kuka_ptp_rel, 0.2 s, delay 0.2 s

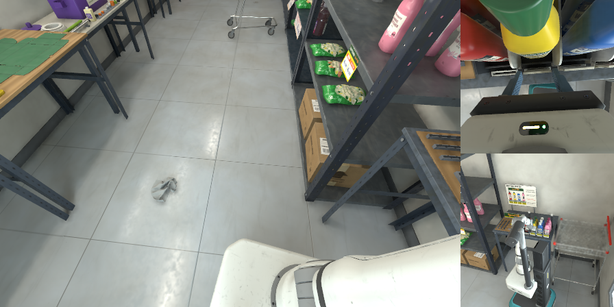R joints 76 1 131 -4 28 8, 156 -411 930, 5 -34 -94, -99 -16 0, 63. Torso joints 389. Base. Camera -4 169 1413, 59 16 -79, 27 -96 0

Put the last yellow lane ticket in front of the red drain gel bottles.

PTP_REL {A1 -6.57, A2 -0.60, A3 -2.14, A4 -3.55, A5 3.18, A6 8.97}
GRIP(67.0)
